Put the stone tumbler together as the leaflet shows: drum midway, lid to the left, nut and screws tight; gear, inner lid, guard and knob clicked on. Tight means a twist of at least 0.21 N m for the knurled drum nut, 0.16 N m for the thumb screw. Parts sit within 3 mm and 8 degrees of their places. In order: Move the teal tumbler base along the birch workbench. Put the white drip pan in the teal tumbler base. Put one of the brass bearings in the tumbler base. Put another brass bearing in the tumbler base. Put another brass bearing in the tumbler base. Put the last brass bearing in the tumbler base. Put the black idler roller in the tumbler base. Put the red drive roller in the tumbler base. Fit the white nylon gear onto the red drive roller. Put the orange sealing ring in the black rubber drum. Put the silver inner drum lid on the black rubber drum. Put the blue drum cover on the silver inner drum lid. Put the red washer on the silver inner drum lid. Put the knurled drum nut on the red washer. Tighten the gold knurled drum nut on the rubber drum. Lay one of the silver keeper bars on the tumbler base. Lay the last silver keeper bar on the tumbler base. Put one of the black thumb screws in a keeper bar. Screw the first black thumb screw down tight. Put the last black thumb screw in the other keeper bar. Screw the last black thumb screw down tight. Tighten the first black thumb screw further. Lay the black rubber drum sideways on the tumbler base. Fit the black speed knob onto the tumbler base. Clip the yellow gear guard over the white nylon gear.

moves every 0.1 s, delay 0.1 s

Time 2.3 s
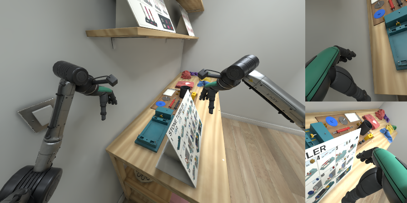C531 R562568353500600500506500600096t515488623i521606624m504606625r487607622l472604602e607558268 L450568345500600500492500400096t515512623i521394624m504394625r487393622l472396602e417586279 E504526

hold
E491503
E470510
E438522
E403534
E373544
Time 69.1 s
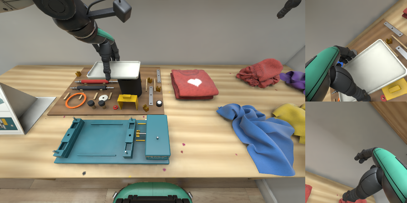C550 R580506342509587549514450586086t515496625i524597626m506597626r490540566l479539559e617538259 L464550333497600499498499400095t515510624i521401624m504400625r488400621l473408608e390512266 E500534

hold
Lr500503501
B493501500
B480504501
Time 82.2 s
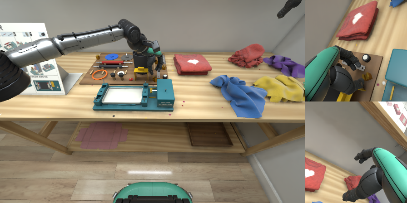C550 R580506342509587549514450586086t515496625i524597626m506597626r490540566l479539559e617538259 L503575364503600503429504430028t515475624i524432625m506432625r490460566l478461559e420527290 E500534

L500516501501509499500
L499519501501508500500
L500519500
L500516500
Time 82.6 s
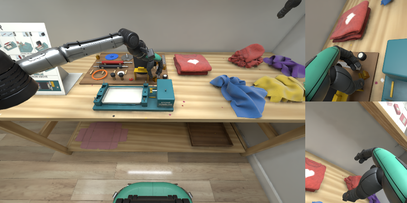C550 R580506342509587549514450586086t515496625i524597626m506597626r490540566l479539559e617538259 L503581364504600503422505437028t515475624i524432625m506432625r490460566l478461559e420531290 E500534

L500511500
L500506500t500496500i500504500m500505500
hold
L500501499t500496500i500504500m500505500
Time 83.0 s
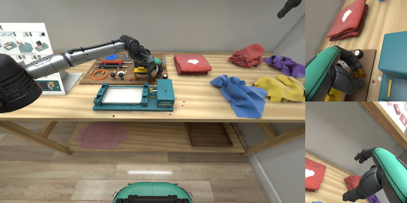C550 R580506342509587549514450586086t515496625i524597626m506597626r490540566l479539559e617538259 L503586364504600503422505437021t515472624i524435625m506435625r490460566l478461559e421534290 E500534

Lt500496500i500504500m500505500
Li500504500m500505500
Lt500497500i500504500m500506500
Lt500496500i500505500m500506500
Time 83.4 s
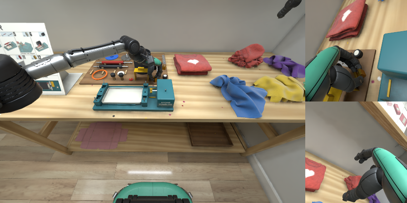C550 R580506342509587549514450586086t515496625i524597626m506597626r490540566l479539559e617538259 L503586364504600503422505437013t515469624i524440625m506441626r490460566l478461559e421534290 E500534

Lt500501500i500505500m500500499
L499499500t500497499i500501499m500502498r500500499
L499498500t501492498i499501499m500504498r500500498l501500499
L500494500t501487496i499502498m499506498r500500497l501500497
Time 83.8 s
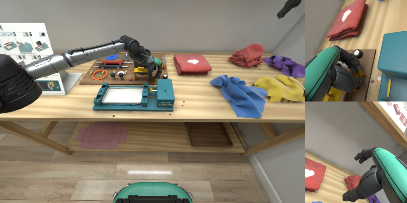C550 R580506342509587549514450586086t515496625i524597626m506597626r490540566l479539559e617538259 L502586364503600503422505437012t515469624i524441625m507442625r490460566l478461559e420534290 E500534

L500490500i499504499r500500497
L500484499i499505499m499507498r500500497l501500497e500490500
L500478499m500507497r500500497e500487500
L500477500i499506498r500500497l501499498
